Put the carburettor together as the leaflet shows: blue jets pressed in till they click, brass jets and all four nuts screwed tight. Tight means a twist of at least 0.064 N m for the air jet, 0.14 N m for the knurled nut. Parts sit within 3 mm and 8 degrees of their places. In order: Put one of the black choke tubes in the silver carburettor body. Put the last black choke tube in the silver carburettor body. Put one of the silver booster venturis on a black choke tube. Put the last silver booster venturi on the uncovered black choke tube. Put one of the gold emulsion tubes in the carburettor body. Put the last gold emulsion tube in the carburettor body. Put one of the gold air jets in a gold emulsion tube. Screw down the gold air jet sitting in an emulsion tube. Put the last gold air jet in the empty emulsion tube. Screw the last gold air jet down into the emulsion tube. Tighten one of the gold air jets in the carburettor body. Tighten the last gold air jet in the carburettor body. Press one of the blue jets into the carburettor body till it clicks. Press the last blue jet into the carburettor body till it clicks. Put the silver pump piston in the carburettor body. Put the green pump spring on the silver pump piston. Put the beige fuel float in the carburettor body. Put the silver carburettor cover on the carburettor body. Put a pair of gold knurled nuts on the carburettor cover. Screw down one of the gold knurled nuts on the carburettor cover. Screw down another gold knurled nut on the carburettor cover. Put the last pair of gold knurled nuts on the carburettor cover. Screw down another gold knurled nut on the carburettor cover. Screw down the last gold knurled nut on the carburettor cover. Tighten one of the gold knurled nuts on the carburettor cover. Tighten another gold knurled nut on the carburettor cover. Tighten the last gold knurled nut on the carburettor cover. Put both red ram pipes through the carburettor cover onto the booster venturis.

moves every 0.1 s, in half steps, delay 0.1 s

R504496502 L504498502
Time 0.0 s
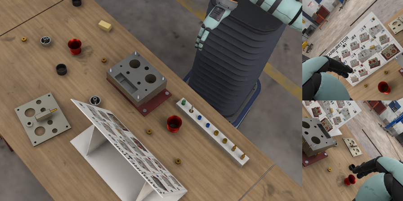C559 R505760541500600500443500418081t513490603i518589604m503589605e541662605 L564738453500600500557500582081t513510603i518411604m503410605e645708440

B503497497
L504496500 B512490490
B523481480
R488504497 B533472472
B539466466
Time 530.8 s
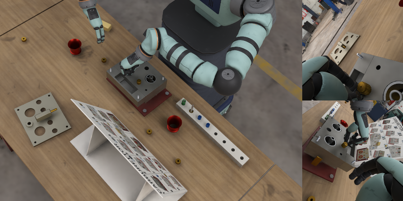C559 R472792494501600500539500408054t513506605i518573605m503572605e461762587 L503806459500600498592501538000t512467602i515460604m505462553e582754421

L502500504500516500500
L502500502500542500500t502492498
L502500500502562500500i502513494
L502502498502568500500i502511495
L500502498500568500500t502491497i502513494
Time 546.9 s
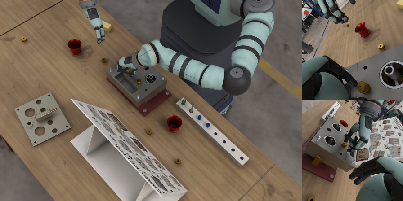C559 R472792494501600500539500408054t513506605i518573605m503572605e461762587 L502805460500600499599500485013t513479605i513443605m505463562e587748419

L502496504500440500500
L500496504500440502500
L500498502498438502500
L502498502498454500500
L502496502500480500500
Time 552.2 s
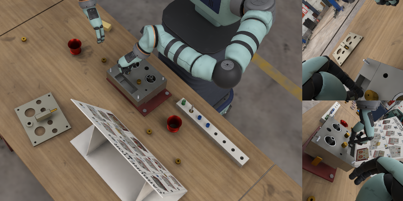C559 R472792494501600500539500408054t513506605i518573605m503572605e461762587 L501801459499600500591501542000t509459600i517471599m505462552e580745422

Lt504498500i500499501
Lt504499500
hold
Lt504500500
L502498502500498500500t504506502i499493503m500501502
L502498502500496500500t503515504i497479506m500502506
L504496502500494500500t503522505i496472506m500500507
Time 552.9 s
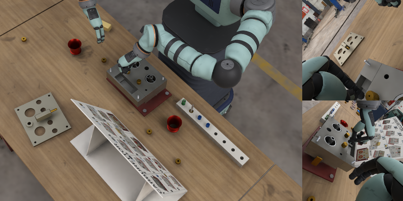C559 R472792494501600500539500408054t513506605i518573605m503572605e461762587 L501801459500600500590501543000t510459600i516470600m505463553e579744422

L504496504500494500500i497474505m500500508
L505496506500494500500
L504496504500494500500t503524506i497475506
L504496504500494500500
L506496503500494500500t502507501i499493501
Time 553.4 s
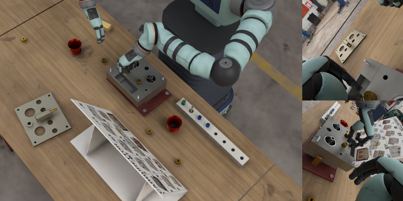C559 R472792494501600500539500408054t513506605i518573605m503572605e461762587 L501801460500600500588500548011t511477604i513445605m505463562e578744423

L504496502500494500500
L502496502500494500500
L504496504500494500500
L506496503500494500500
L506498503500494500500
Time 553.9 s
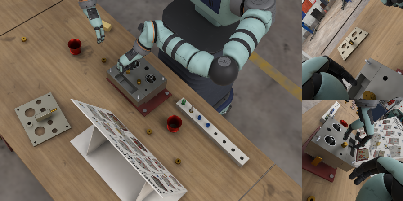C559 R472792494501600500539500408054t513506605i518573605m503572605e461762587 L502801461500600500585500553017t513481605i513440606m505463562e577743424

L504498504500494500500
L504498504500494500500
L504496504500494500500
L502496504500494500500
L502496504500494500500
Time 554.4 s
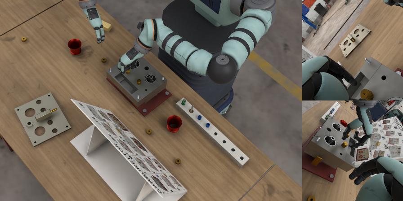C559 R472792494501600500539500408054t513506605i518573605m503572605e461762587 L502801461500600500582500558017t513481605i513440606m505463562e575742425

L502496504500494500500
L504498504500494502500
L504498502500494502500
L504500502500494500500
L504504502
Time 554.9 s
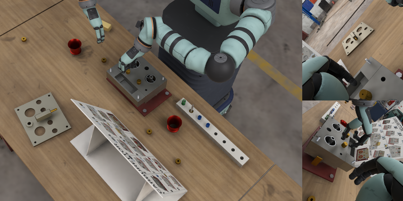C559 R472792494501600500539500408054t513506605i518573605m503572605e461762587 L502801462499600500578500563017t513481605i513440606m505463562e574742426

L504506502500496500500
L504510502
L504514502
L504510502
L502504500
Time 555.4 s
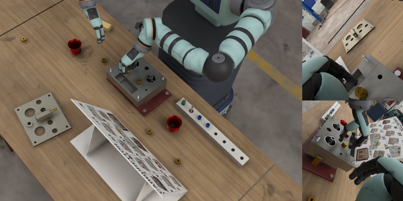C559 R472792494501600500539500408054t513506605i518573605m503572605e461762587 L503804463500600500576500564017t513481605i513440606m505463562e573744426

hold
hold
hold
Lt500493500i500506500
L500498502
Li500506500
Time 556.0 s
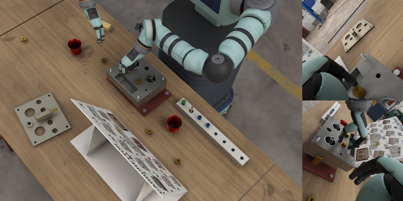C559 R472792494501600500539500408054t513506605i518573605m503572605e461762587 L502805463500600500577500564011t513477605i513444606m505463562e573744426

Lt500495500i500506500
Lt500495500i501506500
Lt500500499i501506500
Lt500497499i500503499
Lt500493498i500507498m500500499
Lt501488497i501510496m500500497
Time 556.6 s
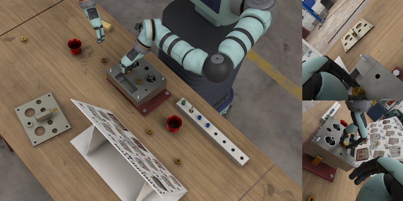C559 R472792494501600500539500408054t513506605i518573605m503572605e461762587 L502805463500600500577500564006t513475605i513450606m505463562e573744426

hold
Lt501488497i502510497m500500497
Lm500500497
Lt501489497
hold
Li501511496m500500497
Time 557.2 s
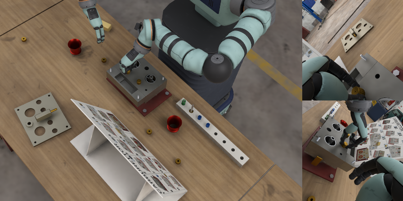C559 R472792494501600500539500408054t513506605i518573605m503572605e461762587 L502805463500600500577500564004t512473605i514450606m506463557e573744426

hold
hold
Lt502489497m500500498
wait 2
L504496500500508500500i502510497m500499498
L504496500498514500500
L504496500500510500500
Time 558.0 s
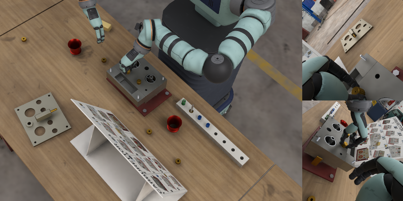C559 R472792494501600500539500408054t513506605i518573605m503572605e461762587 L502805463500600500579500561005t513473605i513450606m506462553e574745426

L502496500500504500500
hold
hold
L504498502500508500500
L504498502500514500500
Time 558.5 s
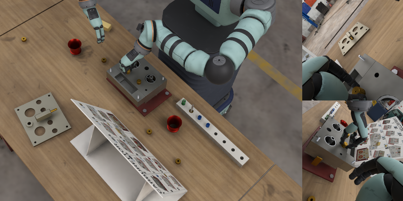C559 R472792494501600500539500408054t513506605i518573605m503572605e461762587 L502805463500600499582500558005t513473605i514450606m506462552e575745425

L504498500500510500500
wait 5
L504498502
hold
hold
L504498502502508500500
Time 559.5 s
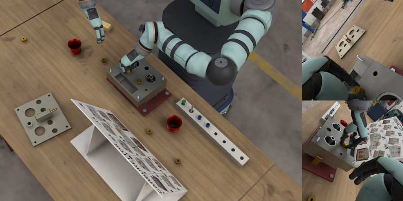C559 R472792494501600500539500408054t513506605i518573605m503572605e461762587 L503805463500600499585500553004t514473605i514450606m506462552e576745424

L504498502500514500500
L504498502500510502500
Lt499491497i501512496
hold
hold
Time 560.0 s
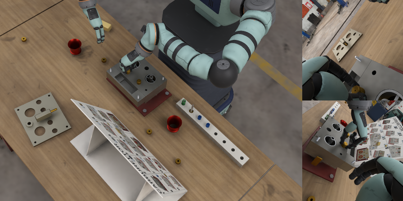C559 R472792494501600500539500408054t513506605i518573605m503572605e461762587 L503805463499600500588501547004t514472605i513449606m506462552e577746423

L502498502500508500500
L504498502500514500500
L504498502500510500500
hold
hold
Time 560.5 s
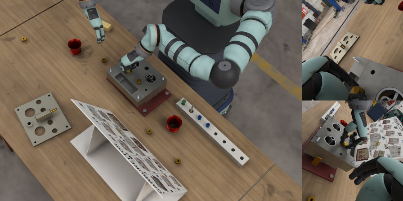C559 R472792494501600500539500408054t513506605i518573605m503572605e461762587 L503805463499600499591501541004t514472604i513449606m506462552e579747423

L504498500500508500500
L504498500500516500500
hold
Lt497492498
L502496502
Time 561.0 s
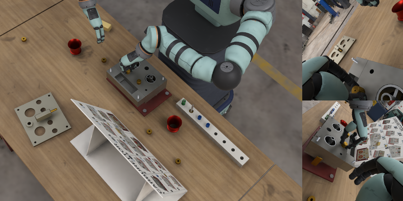C559 R472792494501600500539500408054t513506605i518573605m503572605e461762587 L503805463499600499594501534004t515472605i513449606m506462552e580747422

hold
L504498502500502500500
L504498502500508500500
L504498502502514500500
hold
L504498502500504500500
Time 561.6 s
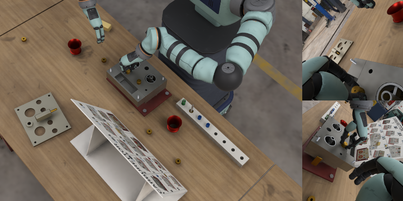C559 R472792494501600500539500408054t513506605i518573605m503572605e461762587 L503805463499600500596500528004t515472605i513449606m506462552e582747421

hold
hold
L502498502500508500500
L502496500500514500500t496493497
L504496500500510500500
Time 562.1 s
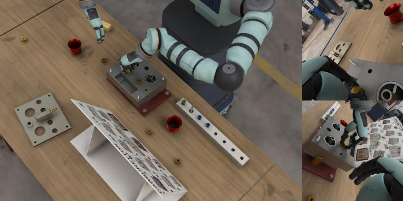C559 R472792494501600500539500408054t513506605i518573605m503572605e461762587 L503805463500600500597501522004t515472605i513449606m506462552e582748421

hold
hold
L502496502500508500500i502513495
L504496502500516500500
hold
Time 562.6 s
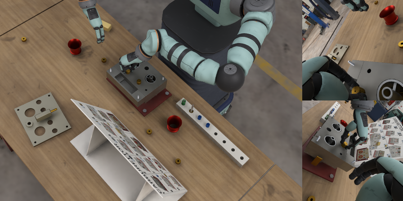C559 R472792494501600500539500408054t513506605i518573605m503572605e461762587 L503805463500600500599500516004t515472604i513449606m506462552e583748420

hold
L504496502500502500500
hold
L504496500
Lt495490497i503515495
L504496498500506500500t496489497i503516494
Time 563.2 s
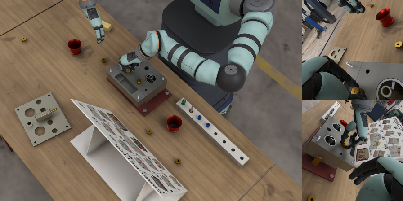C559 R472792494501600500539500408054t513506605i518573605m503572605e461762587 L503805463500600500599500514004t514472604i513450606m506462552e584748420

L504498498500510500500
L504498498500508500500t497488496
hold
hold
L504496496500504500500
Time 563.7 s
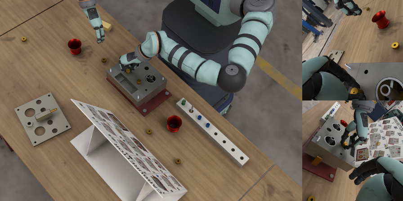C559 R472792494501600500539500408054t513506605i518573605m503572605e461762587 L503805463500600500600500508003t513472604i514451605m506462552e584748420

L504496496500510500500
hold
hold
hold
L504498496500506502500
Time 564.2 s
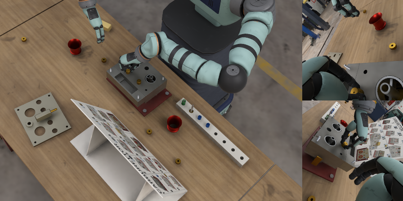C559 R472792494501600500539500408054t513506605i518573605m503572605e461762587 L503805463500600500600500504003t513472604i514451605m506462552e585748420

L504498496500512502500
hold
hold
L502498496
hold
L504498496498502500500
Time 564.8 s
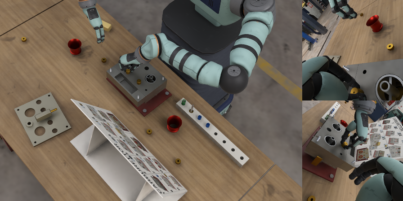C559 R472792494501600500539500408054t513506605i518573605m503572605e461762587 L503805463499600501600501498003t514472604i514451605m506462552e586748420

L504498496498506500500
L504498496500510500500
L504498496500508500500
hold
hold
